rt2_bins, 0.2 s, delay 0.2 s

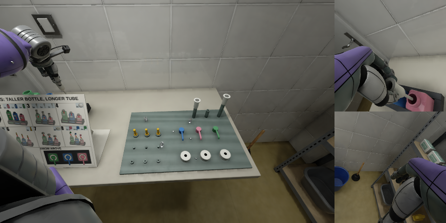R 439 -400 408, 0 0 -100, 100 0 0, 96, tips 15 -12 123, 21 106 124, 4 106 125, -13 107 122. L 246 759 222, -7 6 -100, -13 -99 -6, 17, tips 15 -29 125, 24 -61 125, 6 -61 126, -10 -41 60. Base. Head 37 46. Camera 135 49 553, 56 42 -72, 60 -80 0

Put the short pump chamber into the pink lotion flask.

0 128 128 128 128 128 128 0 128 128 128 128 128 128 128 128 128 128 128 128 128 128 112 128 128 128 251 128 128 128 128 128 128 128 128 128 128 128 128 128 128 128 128 128
